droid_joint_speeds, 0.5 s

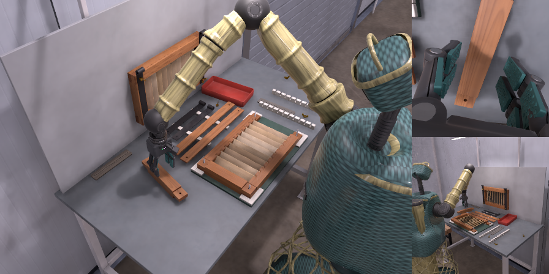R joints 136 15 29 104 -42 -47 84, 729 -97 89, 0 0 -100, 64 77 0, 60. Torso joints 596. Base. Camera 403 790 1127, 12 -71 -69, -99 -17 0

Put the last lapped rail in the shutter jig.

[-0.12, -0.04, -0.05, 0.01, -0.07, 0.15, 0.05, 0.46, 0.001, 0.000, 0.000, 0.000]
